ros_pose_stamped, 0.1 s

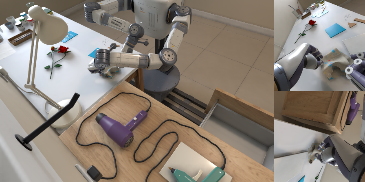R 501 63 792, 36 -66 -66, 67 68 -30, 7, tips 15 31 124, 15 63 125, 6 43 74, -10 40 66, -22 40 59. L 600 18 782, -18 -7 -98, -14 99 -4, 3, tips 15 -39 125, 23 -59 125, 6 -55 125, -10 -41 66, -22 -39 59. Base. Camera 955 670 1445, -43 -45 -78, -65 76 -8
right_pose: {position: {x: 0.5007, y: 0.0632, z: 0.7924}, orientation: {x: 0.291, y: 0.864, z: -0.277, w: 0.303}}
right_gripper: {position: 0.0073}
right_thumb: {thumb_x: 0.0150, thumb_y: 0.0308, thumb_z: 0.1240}
right_index: {index_x: 0.0153, index_y: 0.0627, index_z: 0.1254}
right_middle: {middle_x: 0.0065, middle_y: 0.0435, middle_z: 0.0742}
right_ring: {ring_x: -0.0098, ring_y: 0.0399, ring_z: 0.0662}
right_little: {little_x: -0.0218, little_y: 0.0395, little_z: 0.0590}
left_pose: {position: {x: 0.5996, y: 0.0178, z: 0.7822}, orientation: {x: 0.067, y: -0.993, z: 0.027, w: 0.094}}
left_gripper: {position: 0.0028}
left_thumb: {thumb_x: 0.0150, thumb_y: -0.0389, thumb_z: 0.1248}
left_index: {index_x: 0.0234, index_y: -0.0589, index_z: 0.1252}
left_middle: {middle_x: 0.0065, middle_y: -0.0546, middle_z: 0.1254}
left_ring: {ring_x: -0.0096, ring_y: -0.0405, ring_z: 0.0663}
left_little: {little_x: -0.0217, little_y: -0.0392, little_z: 0.0594}
base: {forward: 0.0000, left: 0.0000, turn_left: 0.000}

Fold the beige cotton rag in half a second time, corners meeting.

right_pose: {position: {x: 0.5050, y: 0.0645, z: 0.7900}, orientation: {x: 0.292, y: 0.863, z: -0.279, w: 0.303}}
right_gripper: {position: 0.0076}
right_thumb: {thumb_x: 0.0155, thumb_y: 0.0304, thumb_z: 0.1245}
right_index: {index_x: 0.0151, index_y: 0.0630, index_z: 0.1254}
right_middle: {middle_x: 0.0064, middle_y: 0.0434, middle_z: 0.0742}
right_ring: {ring_x: -0.0098, ring_y: 0.0399, ring_z: 0.0663}
right_little: {little_x: -0.0214, little_y: 0.0396, little_z: 0.0586}
left_pose: {position: {x: 0.5996, y: 0.0178, z: 0.7736}, orientation: {x: 0.067, y: -0.993, z: 0.027, w: 0.093}}
left_gripper: {position: 0.0001}
left_thumb: {thumb_x: 0.0150, thumb_y: -0.0444, thumb_z: 0.1248}
left_index: {index_x: 0.0234, index_y: -0.0545, index_z: 0.1252}
left_middle: {middle_x: 0.0065, middle_y: -0.0496, middle_z: 0.1254}
left_ring: {ring_x: -0.0096, ring_y: -0.0406, ring_z: 0.0664}
left_little: {little_x: -0.0215, little_y: -0.0392, little_z: 0.0594}
